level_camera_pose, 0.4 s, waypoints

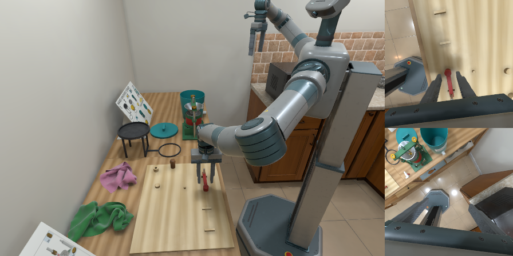R 391 256 1364, 0 100 0, 63 0 78, 128. L 52 698 709, 0 100 0, -100 0 -4, 46. Base. Camera 771, -1 51 86, 100 1 0
R598564591500600500563500578128 L513674427500600500400500496046 B500500500

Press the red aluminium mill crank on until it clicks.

L514687428500600500400500495046
